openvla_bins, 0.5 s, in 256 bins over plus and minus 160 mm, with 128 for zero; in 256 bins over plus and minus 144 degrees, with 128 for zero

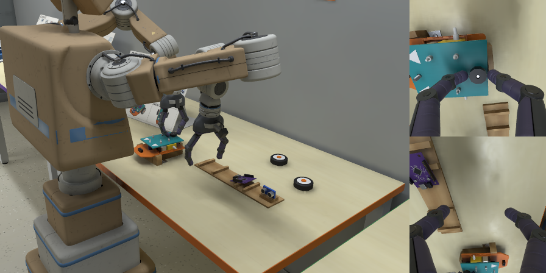R 2 63 1177, -8 87 49, -88 17 -45, 80, tips 0 -49 146, 0 48 147. L -113 -15 1430, -2 92 38, 84 -19 51, 27, tips 0 22 145, 0 -22 146. Base. Camera 613, 1 -92 -38

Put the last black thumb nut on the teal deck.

128 128 128 128 128 128 162 128 128 128 128 128 128 74 107 147 126 105 118 75 128 130 128 128 126 128 128 128 128
